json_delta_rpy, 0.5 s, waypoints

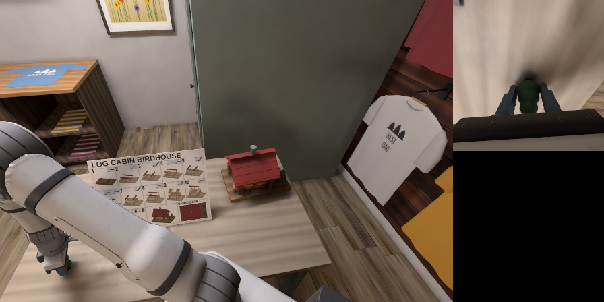R 581 133 23, 14 20 -97, -83 56 0, 40. Base. Head -59 42. Camera -33 78 793, 38 -64 -67, -86 -51 0

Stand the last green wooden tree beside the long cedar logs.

{"arm": {"position": {"x": -20.1, "y": -27.0, "z": 34.0}, "rotation": {"roll": 0.0, "pitch": 0.0, "yaw": -0.5}, "grip": 0.28}, "base": {"forward": -0.2, "left": 0.0, "turn_left": 0.0}}
